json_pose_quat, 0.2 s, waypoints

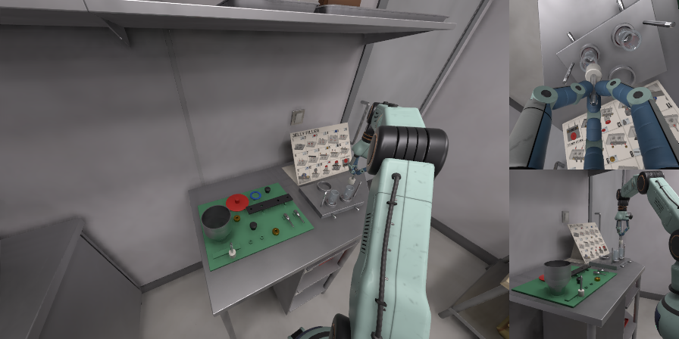R 346 -510 213, 0 0 -100, 94 35 0, 3, tips 0 -10 145, 8 5 145, -8 4 145. Base. Camera 48 167 665, 70 -39 -60, -49 -87 0
{"arm": {"position": [0.346, -0.510, 0.213], "rotation": [0.001, -0.569, -0.822, -0.002], "gripper": 0.003, "thumb": [0.000, -0.010, 0.145], "index": [0.008, 0.005, 0.145], "middle": [-0.008, 0.004, 0.145]}, "base": [0.000, 0.000, 0.000]}

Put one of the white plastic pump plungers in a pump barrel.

{"arm": {"position": [0.340, -0.520, 0.202], "rotation": [0.001, -0.574, -0.819, 0.003], "gripper": 0.019, "thumb": [0.000, 0.010, 0.132], "index": [-0.019, -0.011, 0.122], "middle": [0.019, -0.011, 0.123]}}
